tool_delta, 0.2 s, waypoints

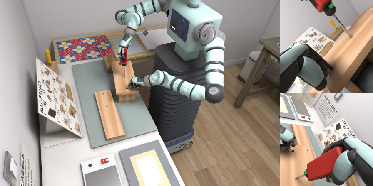R -49 723 1032, 0 100 -8, -62 -6 -78, 27, tips -12 20 98, 21 55 104, 9 66 104. L -3 880 931, -35 92 14, 92 37 -13, 0, tips 18 -37 68, 14 -44 106, 5 -36 62. Base. Camera 1867, 3 70 71, 100 -5 0

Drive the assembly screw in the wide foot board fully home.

R497501511503499504484t529543481i496475488m496478494 L499504514497500500500t500499500i500501499m500500500 B500500500
